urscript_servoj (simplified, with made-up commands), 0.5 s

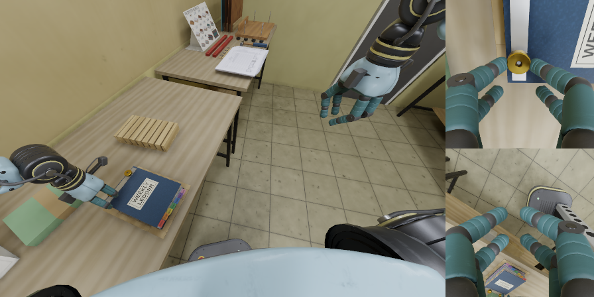R joints -15 102 42 117 -66 107 27, 357 -349 316, 0 0 -100, -99 -17 0, 12, tips 18 -21 131, 19 8 131, -19 8 131, -19 -21 131. L joints -22 111 0 128 -87 60 -79, 351 339 77, 0 0 -100, -50 -86 0, 21, tips 18 17 131, 19 -20 134, -19 -28 131, -19 28 131. Torso joints 729. Base. Camera 124 -13 570, 59 -10 -80, -18 -98 0
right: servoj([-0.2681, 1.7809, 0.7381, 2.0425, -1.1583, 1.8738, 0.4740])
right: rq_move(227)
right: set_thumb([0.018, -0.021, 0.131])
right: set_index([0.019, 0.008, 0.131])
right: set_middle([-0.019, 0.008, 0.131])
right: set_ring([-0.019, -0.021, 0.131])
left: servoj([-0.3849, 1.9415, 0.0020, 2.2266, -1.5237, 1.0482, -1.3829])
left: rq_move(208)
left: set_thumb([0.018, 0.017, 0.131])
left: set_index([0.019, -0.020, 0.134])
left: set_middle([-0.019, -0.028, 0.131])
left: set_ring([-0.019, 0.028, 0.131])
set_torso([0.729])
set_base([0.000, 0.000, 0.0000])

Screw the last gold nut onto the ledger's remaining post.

right: servoj([-0.2690, 1.7820, 0.7377, 2.0413, -1.1586, 1.8729, 0.4730])
right: rq_move(226)
left: servoj([-0.3978, 1.9374, 0.0165, 2.2120, -1.5202, 1.0540, -1.5885])
left: rq_move(242)
left: set_thumb([0.019, 0.011, 0.129])
left: set_index([0.019, -0.010, 0.131])
set_base([0.000, 0.000, -0.0003])
